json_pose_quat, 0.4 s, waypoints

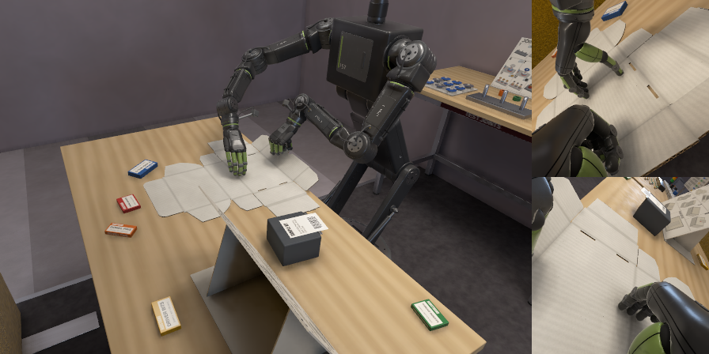R 513 -82 17, 3 1 -100, 18 98 1, 81, tips 14 -1 124, 21 94 125, 4 96 125, -12 95 122, -28 96 106. L 342 -76 22, -5 0 -100, -100 0 5, 8, tips 17 -14 108, 20 -31 83, 6 -44 74, -10 -40 67, -21 -39 60. Base. Camera 1045 998 729, -44 -72 -53, -87 50 3
{"right": {"position": [0.513, -0.082, 0.017], "rotation": [0.012, 0.091, 0.996, 0.006], "gripper": 0.081, "thumb": [0.014, -0.001, 0.124], "index": [0.021, 0.094, 0.125], "middle": [0.004, 0.096, 0.125], "ring": [-0.012, 0.095, 0.122], "little": [-0.028, 0.096, 0.106]}, "left": {"position": [0.342, -0.076, 0.022], "rotation": [0.018, 0.707, -0.707, -0.019], "gripper": 0.008, "thumb": [0.017, -0.014, 0.108], "index": [0.020, -0.031, 0.083], "middle": [0.006, -0.044, 0.074], "ring": [-0.010, -0.040, 0.067], "little": [-0.021, -0.039, 0.060]}, "base": [0.000, 0.000, 0.000]}

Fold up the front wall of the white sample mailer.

{"right": {"position": [0.515, -0.082, 0.015], "rotation": [0.012, 0.091, 0.996, 0.005], "gripper": 0.060, "thumb": [0.016, 0.010, 0.125], "middle": [0.005, 0.094, 0.127]}, "left": {"position": [0.345, -0.076, 0.021], "rotation": [0.019, 0.707, -0.707, -0.020], "gripper": 0.007, "thumb": [0.016, -0.015, 0.108], "index": [0.020, -0.032, 0.084], "ring": [-0.010, -0.040, 0.066]}}
